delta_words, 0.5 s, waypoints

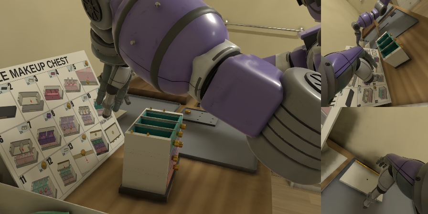R -148 342 1062, -4 100 1, -95 -4 31, 96, tips 15 -23 117, 21 114 120, 4 114 121, -13 114 117. L -76 198 565, -20 98 2, -12 0 -99, 24, tips 15 -27 124, 21 -66 126, 4 -66 126, -13 -66 121. Base. Camera 426, 3 32 95, 100 -9 0

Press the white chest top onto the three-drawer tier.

R left 14 down 23 away 4 tipaway 0t500514505i499486506m500491504r500497502 L right 0 open 1t500501500i500500500m500500500r500500500 B499500500
